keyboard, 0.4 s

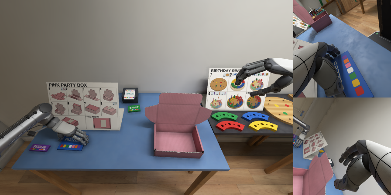R 351 261 349, -39 88 27, -73 -47 50, 48, tips 13 19 134, 25 83 135, 7 83 135, -11 84 131. L -423 671 365, 3 99 -12, -100 4 6, 104, tips 6 32 122, 25 -127 126, 7 -129 130, -11 -123 127. Base. Head 0 41. Camera 1478, 0 66 75, 100 0 0

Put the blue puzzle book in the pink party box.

L> r3 middle 1 2 1
